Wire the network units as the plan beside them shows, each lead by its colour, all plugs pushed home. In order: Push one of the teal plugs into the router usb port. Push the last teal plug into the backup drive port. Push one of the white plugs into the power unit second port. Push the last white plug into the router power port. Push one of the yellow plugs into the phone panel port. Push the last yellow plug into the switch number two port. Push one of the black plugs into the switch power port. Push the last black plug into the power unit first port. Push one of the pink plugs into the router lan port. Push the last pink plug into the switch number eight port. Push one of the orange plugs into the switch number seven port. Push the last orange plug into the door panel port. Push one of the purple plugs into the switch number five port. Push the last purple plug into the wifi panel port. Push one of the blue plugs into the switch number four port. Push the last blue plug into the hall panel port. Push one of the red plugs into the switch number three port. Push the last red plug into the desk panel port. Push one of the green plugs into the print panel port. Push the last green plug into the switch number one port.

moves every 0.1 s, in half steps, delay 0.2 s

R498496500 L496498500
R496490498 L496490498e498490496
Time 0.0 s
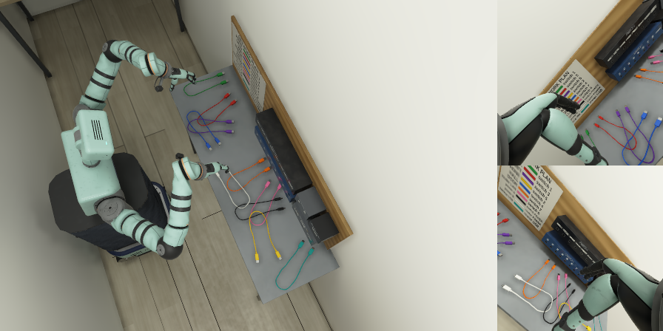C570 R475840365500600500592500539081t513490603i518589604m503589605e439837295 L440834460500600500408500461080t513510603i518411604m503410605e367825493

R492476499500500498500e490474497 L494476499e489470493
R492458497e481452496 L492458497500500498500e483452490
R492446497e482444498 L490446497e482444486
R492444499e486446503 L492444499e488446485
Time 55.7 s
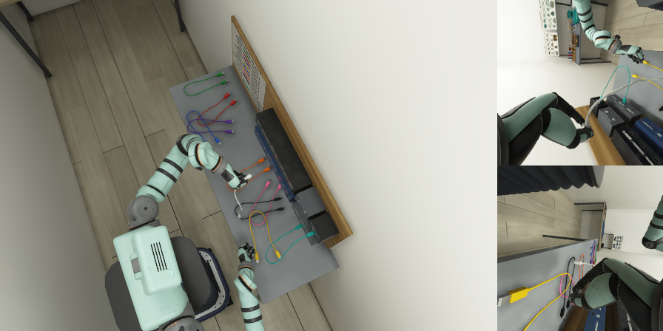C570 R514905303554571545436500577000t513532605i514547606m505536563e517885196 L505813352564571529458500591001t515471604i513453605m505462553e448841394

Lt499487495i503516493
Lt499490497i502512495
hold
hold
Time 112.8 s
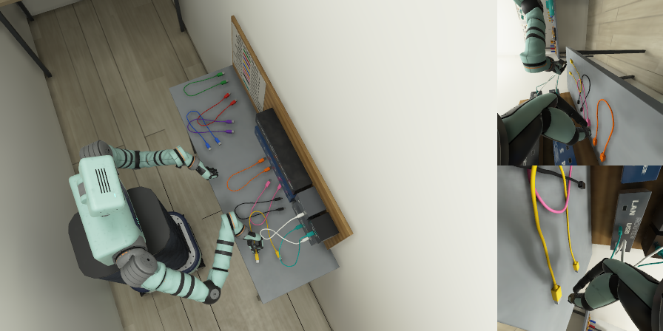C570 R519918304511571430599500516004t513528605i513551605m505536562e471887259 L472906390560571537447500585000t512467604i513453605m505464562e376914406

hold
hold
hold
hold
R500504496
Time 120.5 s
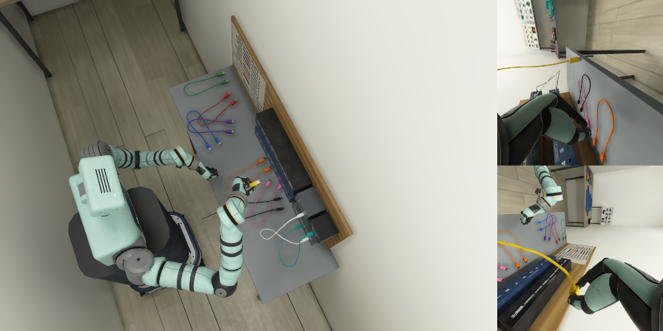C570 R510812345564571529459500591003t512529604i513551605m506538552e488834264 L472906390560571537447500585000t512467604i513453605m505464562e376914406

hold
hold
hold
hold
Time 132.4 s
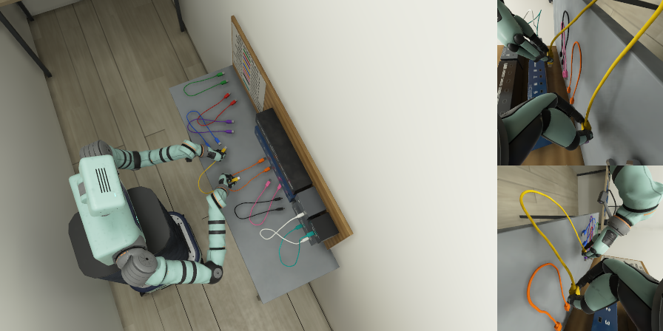C570 R493907382565571528461500592003t513529604i513551605m506538552e475886278 L477917419539571559416500554003t513473604i515451606m506463554e375914407

R553434470500534500500t501518494i503482493 L533434491498526498500t503481493i502520491e548470535
R551444471500534500500t502521492i504479491 L543462490498534498500t503482494i501518492e540468540
R544454475500528498500t503523490i505477489 L545476491500536498500t503486495i501514494e534468539
R530466483500522498500t504525489i505475488 L545482491500536496500t503483494i503517493
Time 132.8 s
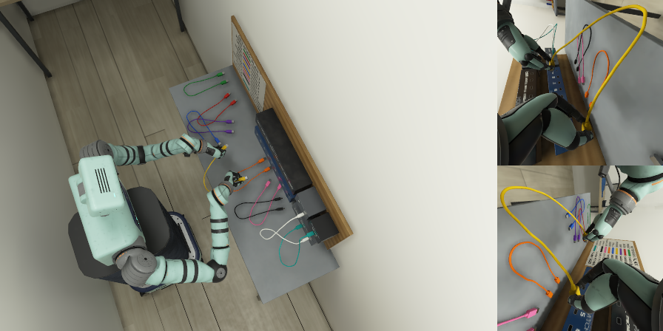C570 R503891376569571513482500598003t512529604i513551605m506538552e478881279 L482902416547571552425502566003t513473604i514452605m506462553e385908414

R515480490t503522490i504478490 L545482489498538496500t503480493i504519492
R504492496500504500500t502515495i503485495 L548482493498536498500t502478491i504521490
Rt502511496i502489496 L561490504498530498500t503476489i505524488
Ri501488496 L572502515498522498500t503475489i505525487
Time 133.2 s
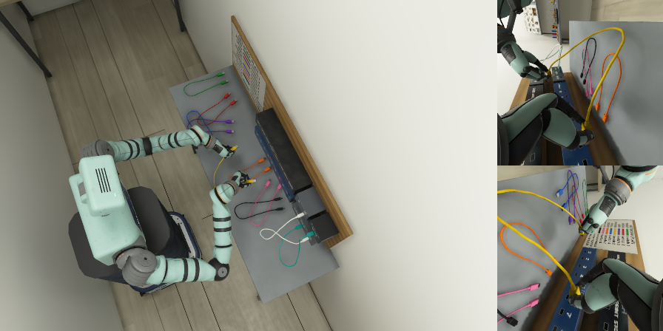C570 R509886373570571503495500600002t512530604i514551605m506538552e479879280 L492898414561570536446503584003t514473604i513451605m506462552e393900422

R498498500500500498500 L569508521500512498500
L559510524e549470487
L544504522
L532500515
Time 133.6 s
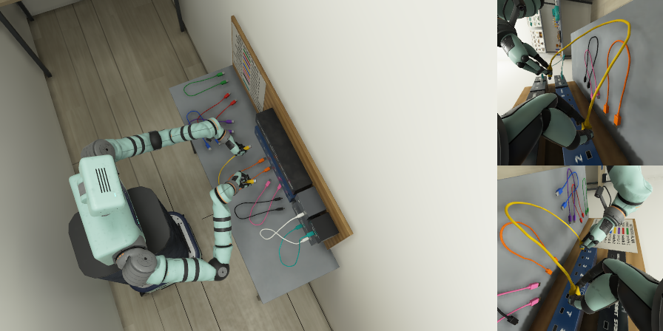C570 R509886373571571503496500600003t512529604i513551605m506538552e479879280 L508899417566570527458504591003t514473604i513451605m506462552e404892422

L517498508
R498496498
Lt501478491i504523489
Lt500486495i502515494
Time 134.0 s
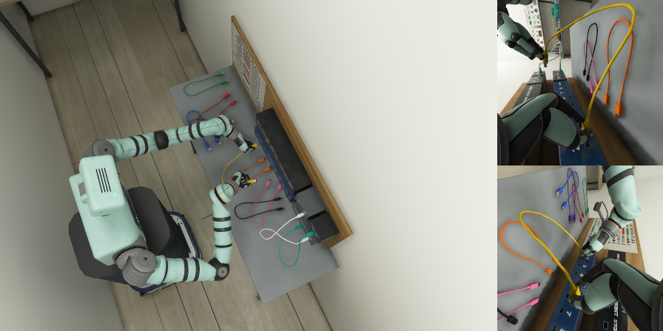C570 R509886373571571503495500600003t512529604i513551605m506538552e479879280 L514900420566570527458504591003t514473604i514451605m506462552e408889421

Lt500490497i502512496
hold
Lt501489497
hold
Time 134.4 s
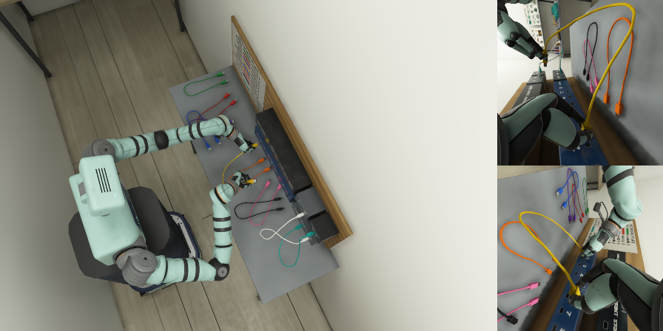C570 R509886373571571503495500600003t512529604i513551605m506538552e479879280 L514900420566570527458504591004t514473604i513451606m506462552e408889421

hold
R496498500
hold
hold
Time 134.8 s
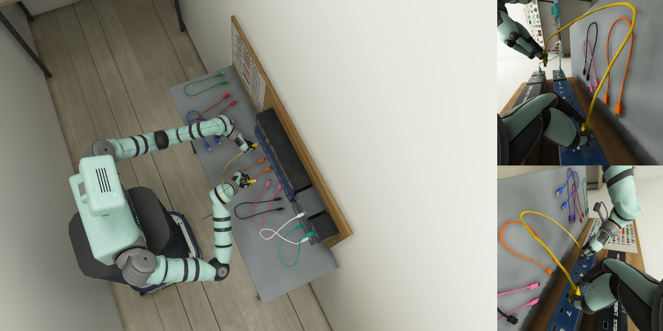C570 R509886373571571503495500600003t512529604i513551605m506538552e479879280 L514900420566570527458504591004t513474604i514451606m506462552e408889421

hold
L498498500500502502500
Rt503512496 L496498502500502504500
L496500502498502504500
L498500500498502504500
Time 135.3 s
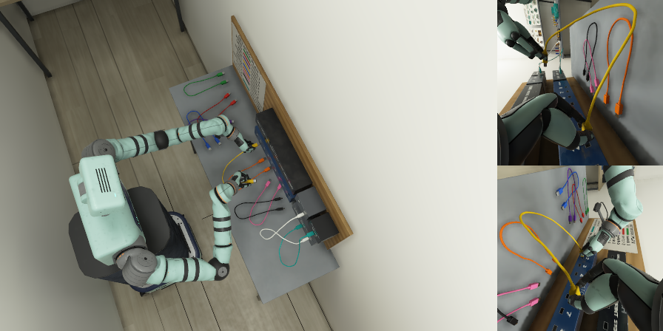C570 R509886373571571503495500600003t512529604i513551605m506538552e479879280 L514900420565571527459504591004t513474604i514451606m506462552e408888421

L502496502
L508496503
L510496503
L508498503
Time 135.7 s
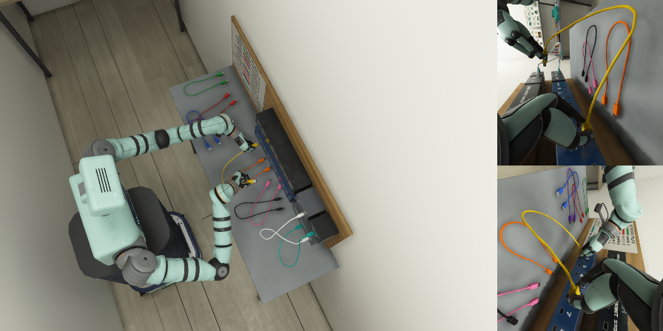C570 R509886373571571503495500600003t513529604i513551605m506538552e479879280 L514901421564572526460503591004t513474604i514451606m506462552e410886421

hold
Lt501486496
Lt501484494i502516493
Lt501481493i502518492
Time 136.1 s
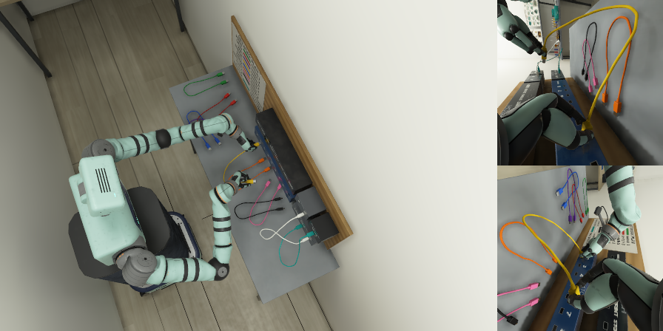C570 R509886373571571503495500600003t513529604i513551605m506538552e479879280 L516901421564573526460503591004t514474604i514451606m506462552e411885421

Lt501479492i503521491
Lt502477490i502523488
Lt501474488i499525486
Li502525487
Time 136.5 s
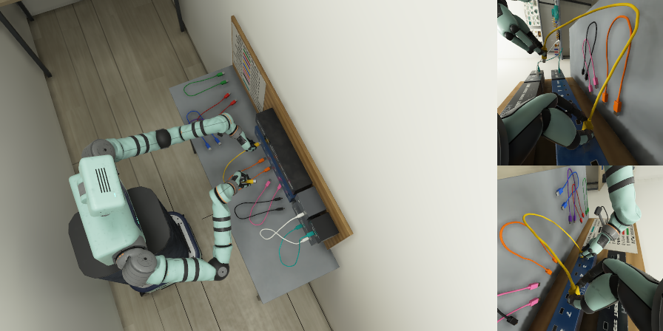C570 R509886373571571503495500600003t513529604i513551605m506538552e479879280 L516901422564572526460503591003t515473604i518452606m506462552e411885421

Lt502475489
hold
hold
hold
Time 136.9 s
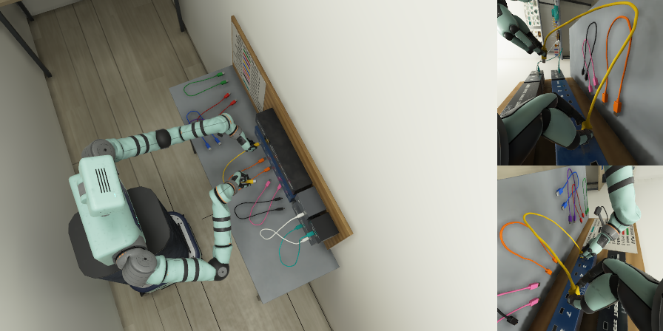C570 R509886373571571503495500600003t513529604i513551605m506538552e479879280 L516901421564573526460503591003t514473604i514452605m506462552e411885421

L506496503500500502500
L513496507t503471486i505529484
L513496507498500502500t503470485i506530483
L515496509
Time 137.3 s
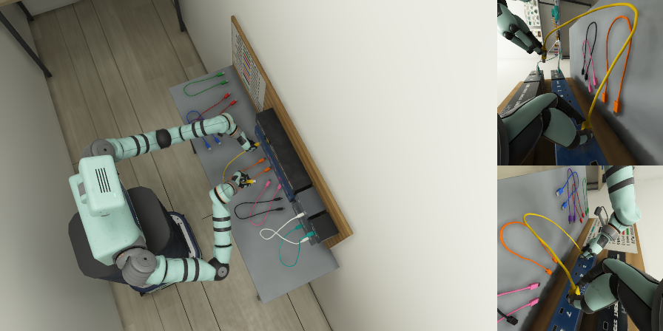C570 R509886373571571503495500600003t513529604i513551605m506538552e479879280 L517901422563573526460503592003t515473604i514452605m506462552e413884421

L517498512500502502500i506530482
L517498512500502502500
L513498509
hold
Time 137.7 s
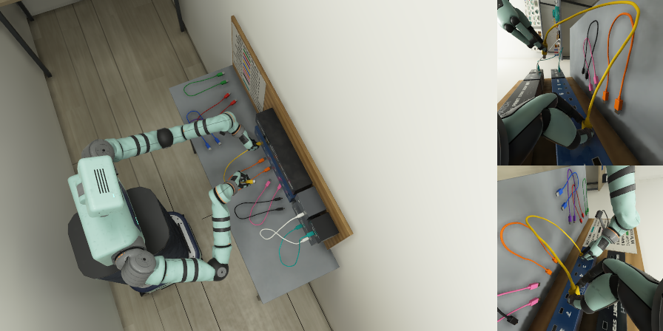C570 R508886373571570503495500600003t513529604i513551605m506538552e479879280 L519900423562575524461503592002t517472604i514452605m506462552e416880420

L502500504
L496500500
R502498500 L496500500
hold
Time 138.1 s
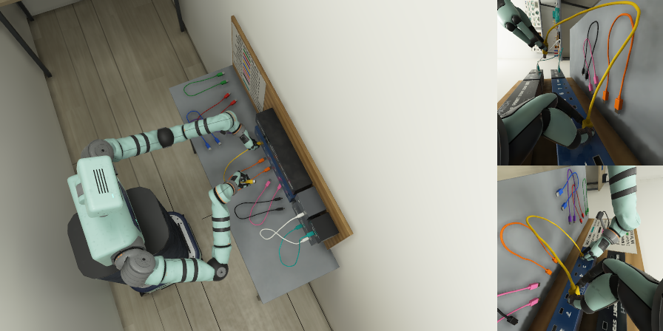C570 R509886373571571503495500600003t513529604i513551605m506538552e479879280 L519900423562575524461503592002t517472604i514452605m506462552e415881421

hold
R495482511500492504500 Lt501477490i505524488
R497466526499482508500 L498498502t500492498i501509497
R498454538499472512500 Lt500501500i500499500
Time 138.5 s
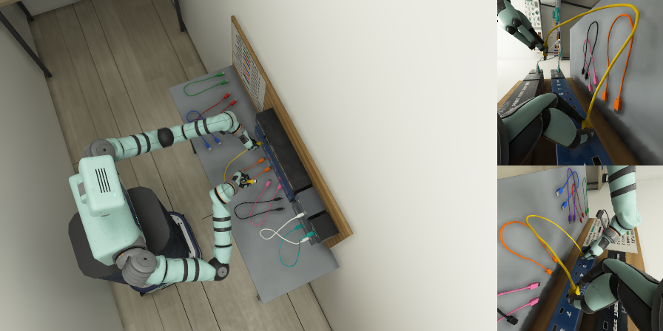C570 R509885374570571505493500600003t513529604i513551605m506538552e480878280 L518900423562575524461503592002t516472604i513451605m506462552e414881421

R497444547499466514500t501513496i502487495 L496494502t500501500i500499500
R495440551499466514500t501516495i502484494 L488480499t500502500i500499500
R495444553499466514500t502518493i503482492 L477466492t497495499i501507498m500501510
R512454553499468512500t502521491i504480491 L454460481t498483495i503519493m500501508
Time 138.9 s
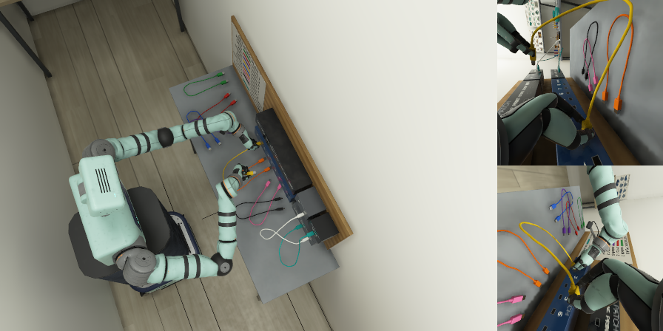C570 R509874384560578519470499596003t513529604i513551605m506538552e484867287 L518899423562575524461503592006t516474604i513448606m506462552e414882422

R535468551499474510500t502523490i504478490 L433458471500498500500t500476491i505525488m500500503
R551490543501486506500t503526488i505476488 L421450472500492500500t502477490i504522488m500500497
R558508532 L418442482500486500500t499503502i499494502m500500503e454522523
R551508523 L428434501502478500500t501498500i500501500m500500504e466508524
